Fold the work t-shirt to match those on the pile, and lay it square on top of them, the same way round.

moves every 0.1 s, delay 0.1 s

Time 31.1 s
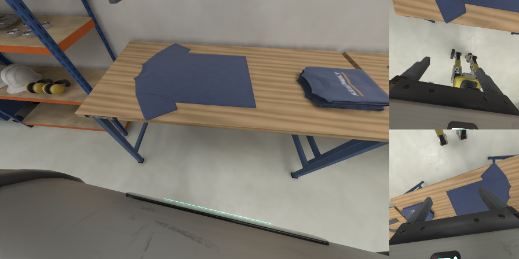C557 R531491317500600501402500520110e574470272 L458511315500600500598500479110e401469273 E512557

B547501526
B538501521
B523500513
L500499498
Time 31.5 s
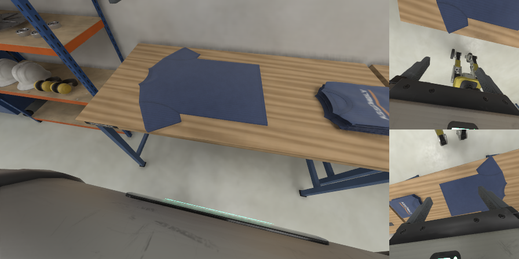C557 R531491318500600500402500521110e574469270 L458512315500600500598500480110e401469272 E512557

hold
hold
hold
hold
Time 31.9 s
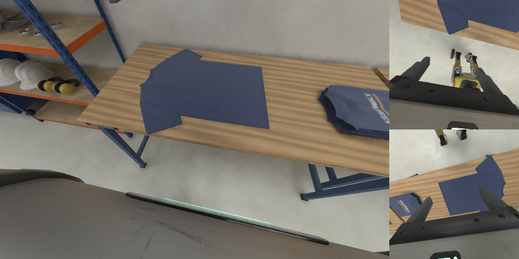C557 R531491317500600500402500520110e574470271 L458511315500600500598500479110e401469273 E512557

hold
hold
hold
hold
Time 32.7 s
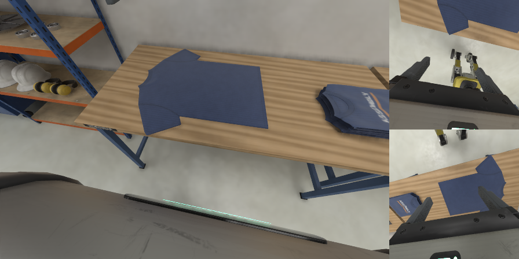C557 R528491318500600500402500518110e573470273 L455512314500600500598500482110e400469269 E510557

E464491
hold
hold
hold
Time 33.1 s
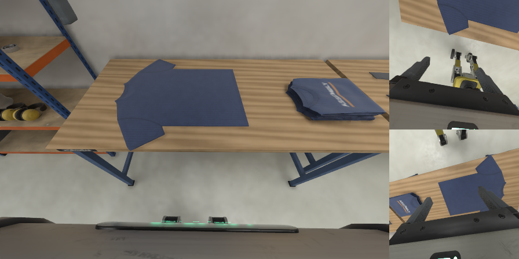C555 R514492321500600500400500501110e565470284 L442512305500600500600500499110e395470252 E500555

hold
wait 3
L500500500500499499500
L501500500500498497500
L502500500500496495500
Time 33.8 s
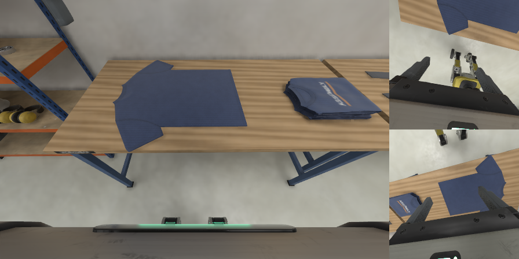C554 R513492321500600500400500500110e565470284 L442512304501600500600499501110e395470251 E500554

L502501500501493492500e494503492
L503500500501490488500e492504488
L505499500500488484500e490507487
L506498502500486482500e488509486
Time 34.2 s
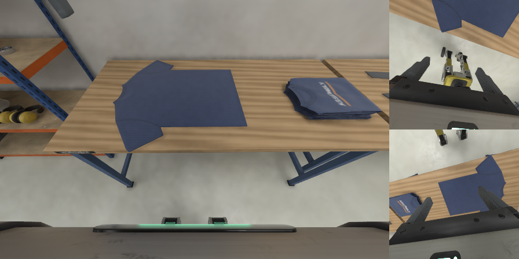C554 R513492321500600500400500500110e565470284 L443512304516599502598484513110e392472248 E500554

L507495504500484479500e486512485
L508492505499482475500e485515484
L509489506498480472500e484518483
L508484509496478469500e483521483
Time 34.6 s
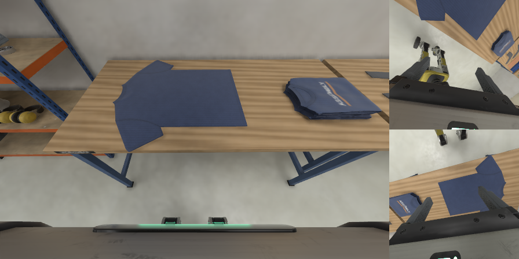C554 R513492321500600500400500500110e565470284 L447510306548587509580453537110e386477241 E500554

L506479512494477465500e483524484
L503476515492477462500e482527485
L498473517489477460500e483530488
L493470520486478457500e484533490
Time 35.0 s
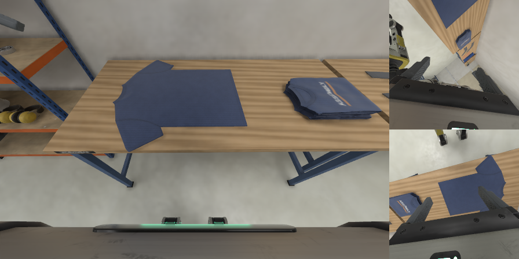C554 R513492321500600500400500500110e565470284 L449500312581552525527428564110e379487234 E500554

L487470524482479455500e485536494
L482473527478481453500e486538498
L478480530475483452500e488539502
L476488533472486451500e491539507
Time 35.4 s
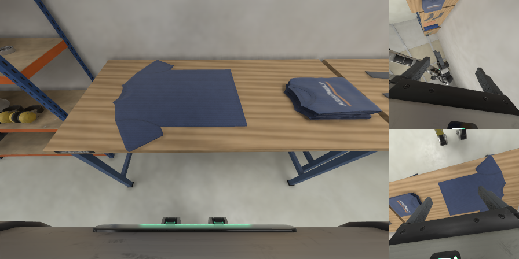C554 R513492321500600500400500500110e565470284 L442488323589500545460457581110e372502231 E500554

L478498537469489452500e493539513
L483511540466493454500e495537518
L491522541465495458500e499534522
Re500500500 L502533540464496463500e501530526
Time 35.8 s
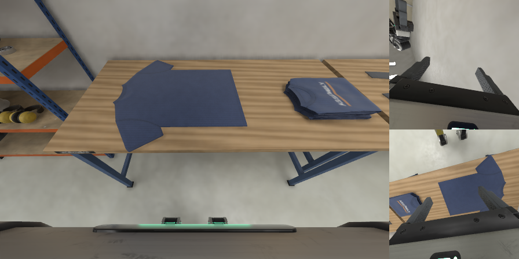C554 R513492321500600500400500500110e565470284 L434489340569470566445536575110e369519237 E500554

L514542537464497470500
L527547531464499476500
L537553524463500482500
L544557515462501487500
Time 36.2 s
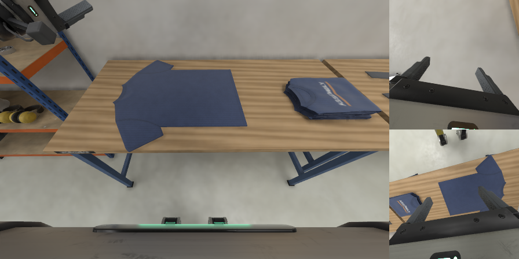C554 R513492321500600500400500500110e565470284 L442509355556485582471589536110e371531250 E500554

L543562506461500492500e511505532
L533568501460497497500e511499529
L518572497460494500500e510493525
L503573493461491503500e508494519
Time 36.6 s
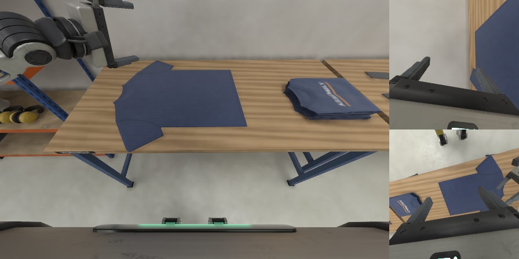C554 R513492321500600500400500500110e565470284 L459537357554529579481596478110e376533264 E500554

L491570487462488506500e508495516
L485565481464487508500e507493514
L482557476466488509500e506493512
L480548472469488509500e506495510
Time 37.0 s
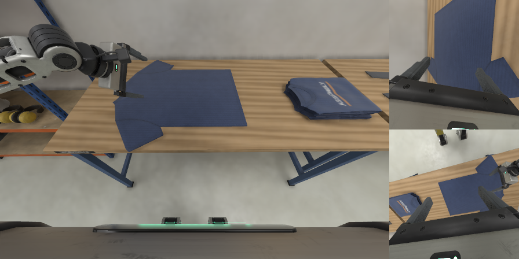C554 R513492321500600500400500500110e565470284 L455567350537573558483566427110e379530271 E500554

L480540471472489510500e506495510
L481533470475490510500e505494509
L482524472479491510500e505495508
L482517474481493510500e504494507
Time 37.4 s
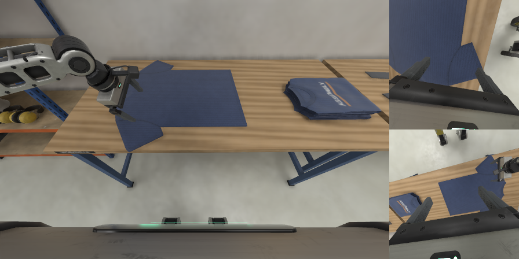C554 R513492321500600500400500500110e565470284 L446584337517595527491529405110e381528275 E500554

L484513477484494508500e504494506
L487510481487495507500e503495505
L490506485490496506500
L493503489493497505500
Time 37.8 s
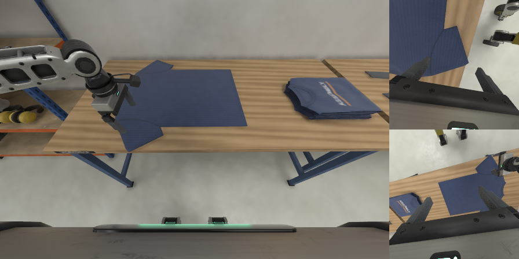C554 R513492321500600500400500500110e565470284 L439589328504600506497506400110e383525278 E500554

L496502493495498503500
L498501497
hold
hold
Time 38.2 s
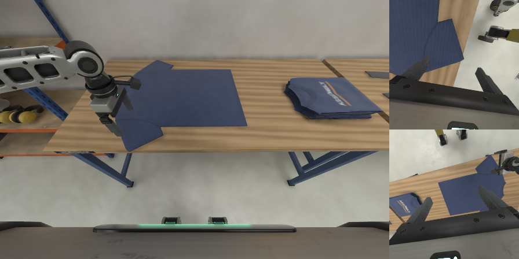C554 R513492321500600500400500500110e565470284 L438590325500600500500500400110e384525279 E500554

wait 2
R498501500500500502500
R494502500499500504500
R490503499498499506500e502501501
R485504498497499509500e503501501
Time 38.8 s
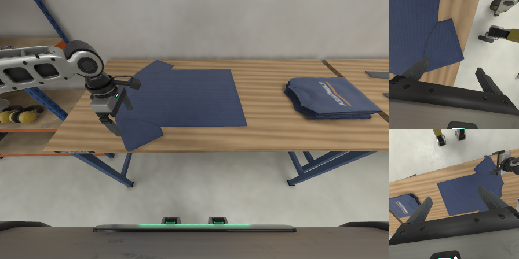C554 R512492321497600499400497500110e565471285 L438590325500600500499500400110e384525279 E500554

R481504497496499512500e504502502
R478505497495500514500e505504503
R474503496494501516500e506505503
R471500494493501519500e507505504
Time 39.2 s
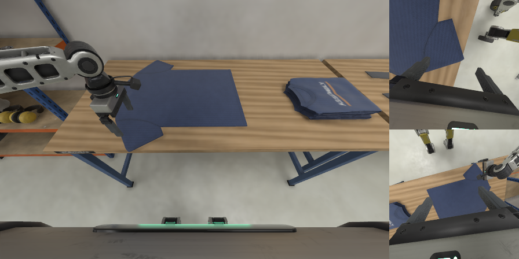C554 R504494320480598494402480500110e567472285 L438590325500600500499500400110e384525279 E500554

R469497493491502521500e509506504
R467493494489504523500e509507504
R466488495487506525500e509508504
R467482496485508527500e511509504
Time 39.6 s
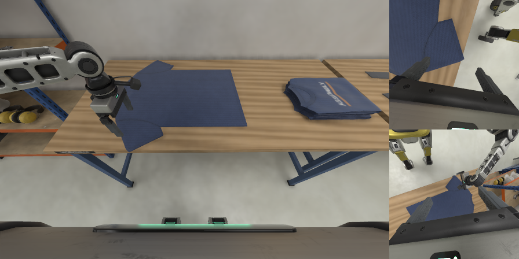C554 R490493317451585483413451508110e570475287 L438590325500600500499500400110e384525279 E500554

R469477499482510528500e511509504
R472472505480513528500e512509504
R477468512478515527500e512510505
R483466520475517527500e512511505
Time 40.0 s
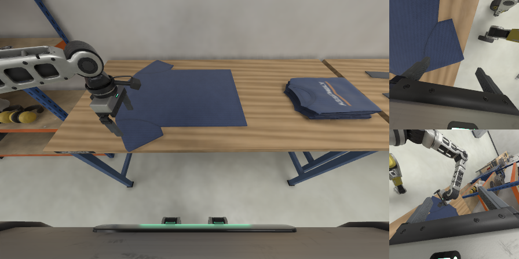C554 R476483317418552475442427536110e574478289 L438590325500600500499500400110e384525279 E500554

R489467529472520527500e513512504
R497471539469522526500e514513503
R506478548467523523500e513513503
R514488556465525521500e513513503
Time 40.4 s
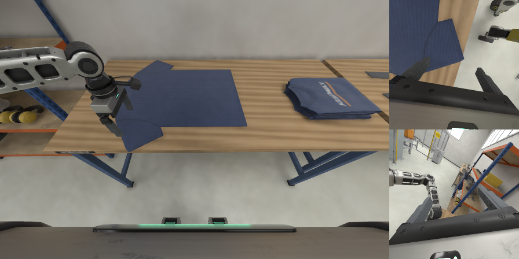C554 R471469330401506490489437577110e580483291 L438590325500600500499500400110e384525279 E500554

R520501561463526519500e513513502
R527516563461526516500e513513502
R532531562460527513500e512513502
R536547556459527511500e512513502
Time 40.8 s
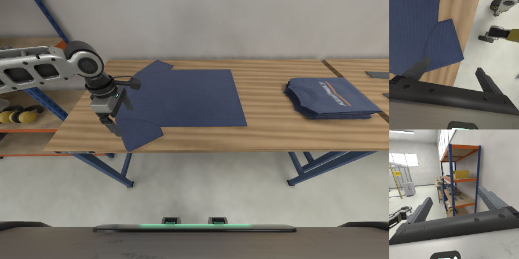C554 R480469356407484533534491593110e585488292 L438590325500600500499500400110e384525279 E500554

R539561547458526508500e512513500
R540573535457524505500e512513500
R540578522457523503500e511512500
R539584509457522501500e509511500
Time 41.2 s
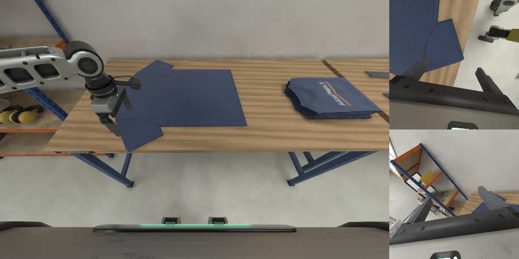C554 R497495377429508570564549559110e591494292 L438590325500600500499500400110e384525279 E500554

R540586506457524503500
R541584504457527505500
R545582500459530504500
R547579493461532503500
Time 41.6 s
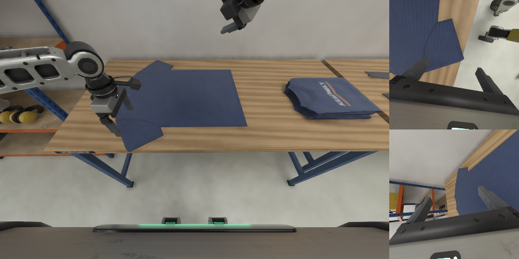C554 R514532380454553571569572491110e593501293 L438590325500600500499500400110e384525279 E500554

R546573486464532502500
R543565480468530501500e501520505
R538556475471527500500e502521504
R533547472474525498500
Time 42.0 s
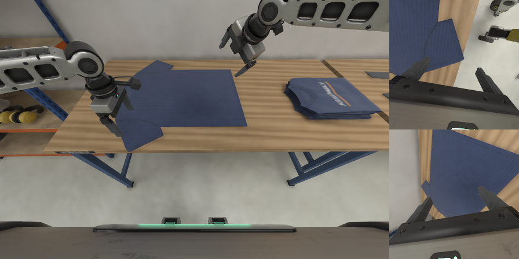C554 R535565374480586547546551427110e594508295 L438590325500600500499500400110e384525279 E500554

R528539472477522497500
R523532473480519497500
R519525476483516497500
R515519479486513497500
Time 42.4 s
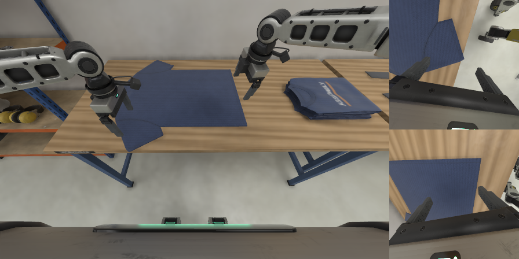C554 R547583362494598518516518403110e594515296 L438590325500600500499500400110e384525279 E500554

R510513483490510498500
R507509489493507498500
R505505493496503499500
R502502497498501499500
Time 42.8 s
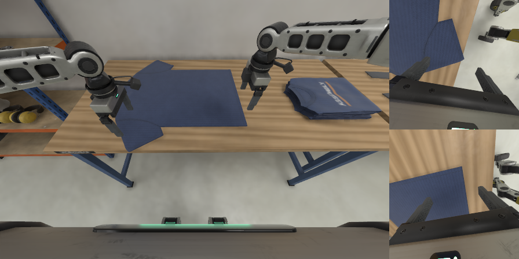C554 R552589354499600502500502400110e594517297 L438590325500600500499500400110e384525279 E500554

hold
hold
R501508501500500500460 L499509500500500500460
R503517501500500500460 L499518499500500500460
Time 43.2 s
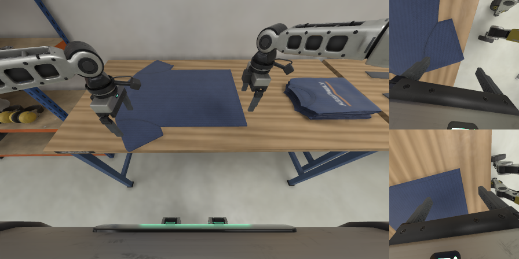C554 R553590353500600500499500400110e594517297 L438590325500600500499500400110e384525279 E500554

R504526501500499500460 L499526499500500500460
R504530501501499501473 L499530499500500500478
R504532500 L500532498
R506532500 L500533497
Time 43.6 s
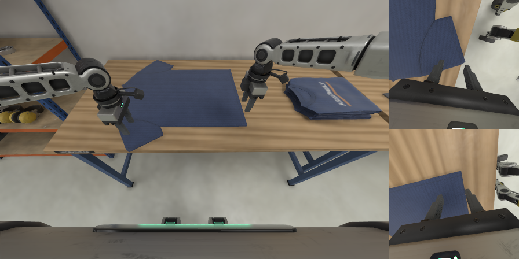C554 R554600354500600500500500400047e593523297 L437600325500600500499500400048e384529279 E500554

R505532500 L499532497
R504530500 L498530498e503509502
R503526499 L498526499e503505503
R503521499 L498520500e503507502
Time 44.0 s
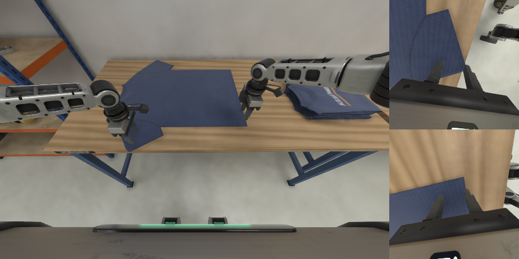C554 R556614354499600500500500400047e592531298 L437615324500600500499500400048e386534280 E500554

R502512500 L499511500e501505500
hold
hold
hold
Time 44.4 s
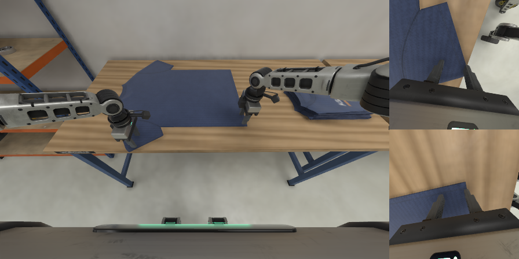C554 R557620354500600500500500400047e591534298 L436621324500600500499500400048e386536281 E500554

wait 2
R500501500 L500501501
R501503500 L500503501
R501505500 L501505500
R500505500 L500505500
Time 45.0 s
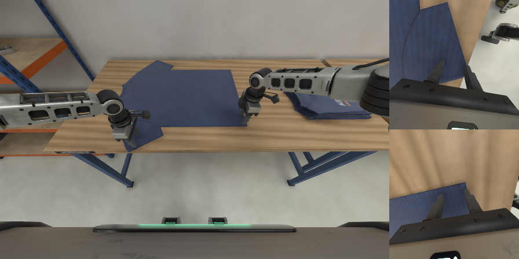C554 R558621354500600500500500400047e591534298 L436621324500600500499500400048e387536281 E500554

R500504500 L500504500
R501504500 L500504500
R501505500 L500504500
R500505500 L500504500
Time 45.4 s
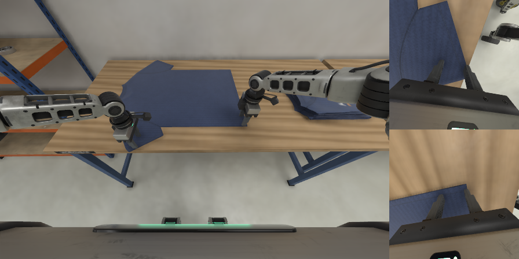C554 R558623354500600500500500400047e591535298 L436623324500600500499500400048e387537281 E500554

R500504500 L500504500
R501504500 L499504500
R501504500 L500505500
R500500500 L500500500
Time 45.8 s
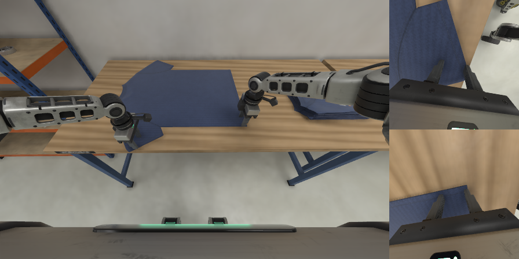C554 R558625354499600501500501400047e590536298 L436624324500600500499500400048e387538282 E500554

hold
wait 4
R501501500
R501502500 L499502500
hold
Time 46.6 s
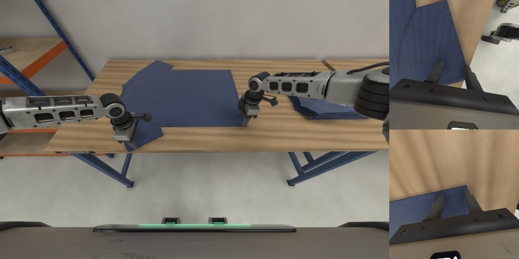C554 R558624354499600500500500400047e590536298 L436624324500600500499500400048e387538281 E500554

R501503500 L500502500
L500503500
hold
R500504500499500499495 L499503500500500500494
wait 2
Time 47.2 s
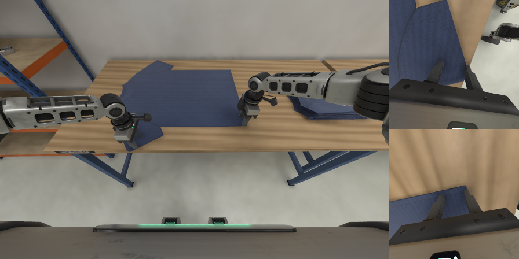C554 R558625354500600501500501400043e590537298 L436624324500600500499500400043e387538281 E500554

hold
R501503499500500500495 L500503499500500500495
hold
R500504499499500500495 L500504500500500500495
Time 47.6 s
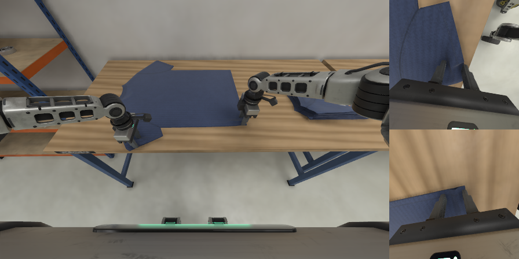C554 R558624354500600501500501400038e590536298 L436624324500600500499500400038e387538281 E500554

hold
R500504499499500500494 L500503500500499500495
hold
R500503499499500500495 L500503500500500500494
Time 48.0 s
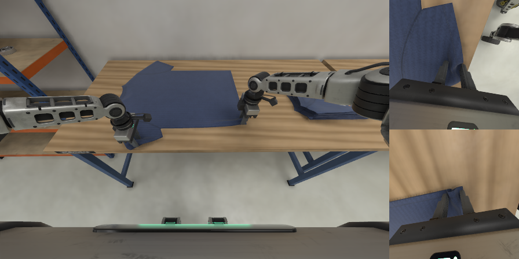C554 R558625354500600501500501400028e590537298 L436624324500600500500500400029e387538281 E500554

hold
R500504499499500500495 L500503500500500500495
hold
R501504498500500500495 L499503500500500500495
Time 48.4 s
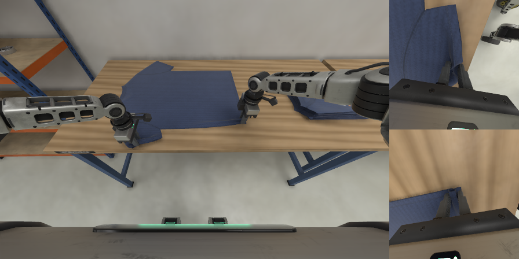C554 R558624354500600500500500400019e590537299 L436624324500600500500500400019e387538281 E500554

hold
R500504498499500500495 L500504499500500500495
hold
R500504499499500500497 L500503499500500501497
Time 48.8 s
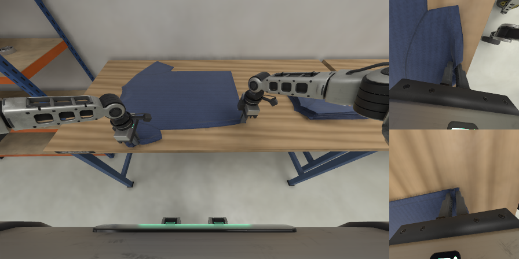C554 R558624354500600501500501400010e590537298 L436624324501600501500501400010e387538281 E500554

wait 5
R500503499
L499504500
hold
R501504500 L500503500
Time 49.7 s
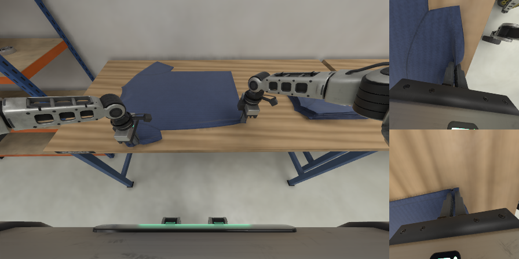C554 R558624354500600500500500400006e590537298 L436624324500600501500501400005e387538281 E500554

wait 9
L500504500
R500503499
hold
R500504500 L499503500
hold
hold
hold
hold
hold
L500504500
hold
hold
hold
L500503500
hold
hold
R501503500
hold
hold
hold
R500504500
hold
hold
L500504500
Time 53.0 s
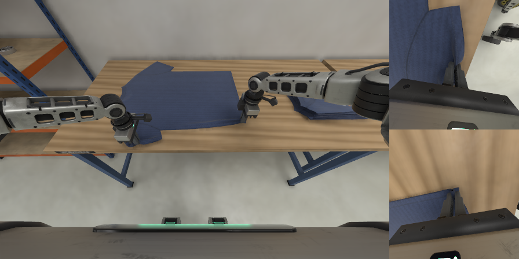C554 R558624354500600500500500400006e590537298 L436624324500600501500501400005e387538281 E500554

hold
hold
hold
L500503500
hold
R501503500
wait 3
R500504500
hold
hold
L500504500
hold
hold
R501501497 L500500497499500499500
R502498494 L500496494
R501495492 L500493492
R500493490 L500490491
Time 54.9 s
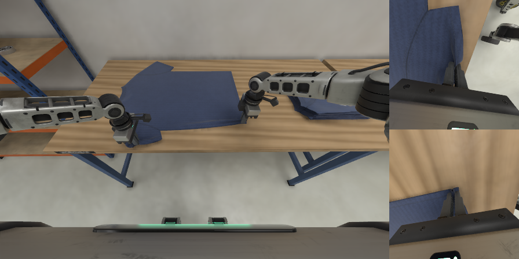C554 R558624352500600500500500400006e591536297 L436624323501600500500500400004e387538280 E500554

R500493489500500500495 L500490489
R500493489 L500490488
R500493488 L500490487
R499493487 L500491486
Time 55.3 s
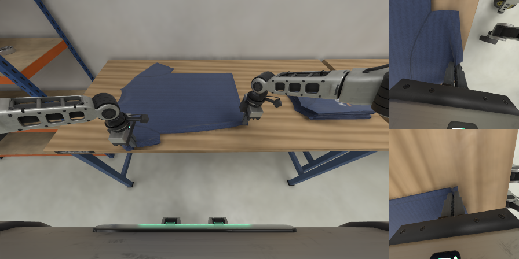C554 R558621348500600500500500400003e596533295 L436619318501600500500500400004e384536277 E500554

R500495485 L500495485
R500498484499500500500 L499499485
R499500483 L500501484
R499500483 L500500483
